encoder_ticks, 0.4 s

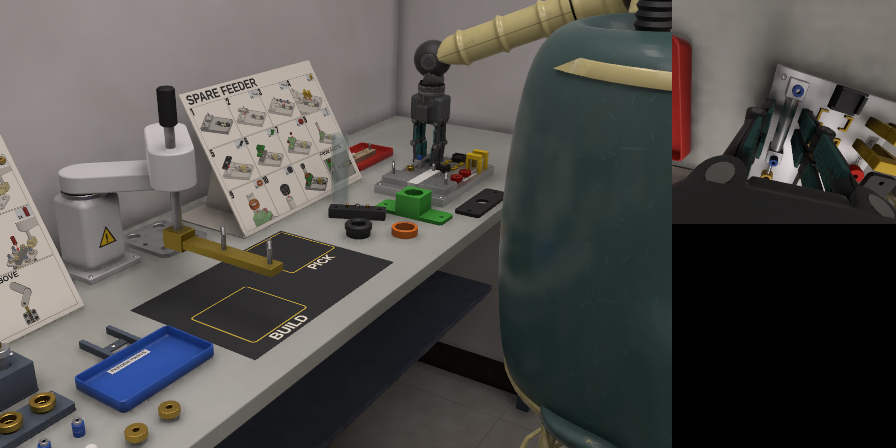R joints 150 70 11 98 -74 -68 -77, 641 -652 889, 0 0 -100, -100 2 0, 32. Torso joints 605. Base. Camera -132 960 1449, 50 -78 -38, -84 -54 0
3751,2840,2171,3159,1203,1280,1175,32,605,0,0,2048

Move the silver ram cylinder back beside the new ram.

3749,2844,2177,3160,1199,1275,1178,32,605,0,0,2048
